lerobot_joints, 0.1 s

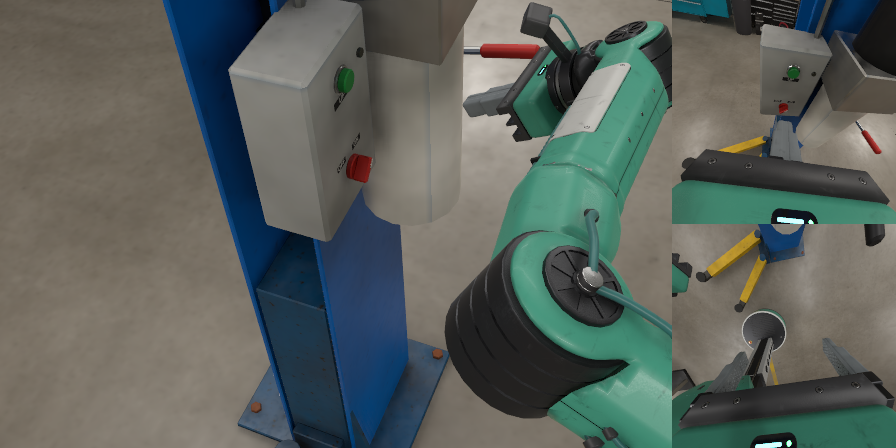R joints -2 126 36 117 -43 97 -137, 377 -332 1487, 0 0 -100, 0 -100 0, 110. L joints 117 0 -99 98 -122 78 -82, 599 -165 1387, 82 -14 -56, -15 -99 3, 0. Torso joints 830. Camera 381 551 2041, 34 -57 -75, -91 -41 -10
{"right_j1.pos": -1.9, "right_j2.pos": 126.2, "right_j3.pos": 35.6, "right_j4.pos": 116.9, "right_j5.pos": -43.0, "right_j6.pos": 97.3, "right_j7.pos": -137.3, "right_grip.pos": 100, "left_j1.pos": 117.2, "left_j2.pos": 0.2, "left_j3.pos": -98.9, "left_j4.pos": 98.4, "left_j5.pos": -121.6, "left_j6.pos": 78.2, "left_j7.pos": -81.7, "left_grip.pos": 0, "t1.pos": 830.4}

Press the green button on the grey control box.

{"right_j1.pos": -1.9, "right_j2.pos": 126.2, "right_j3.pos": 35.7, "right_j4.pos": 116.9, "right_j5.pos": -42.9, "right_j6.pos": 97.3, "right_j7.pos": -137.3, "right_grip.pos": 100, "left_j1.pos": 115.1, "left_j2.pos": -4.6, "left_j3.pos": -103.8, "left_j4.pos": 94.4, "left_j5.pos": -133.8, "left_j6.pos": 75.5, "left_j7.pos": -76.8, "left_grip.pos": 0, "t1.pos": 830.4}
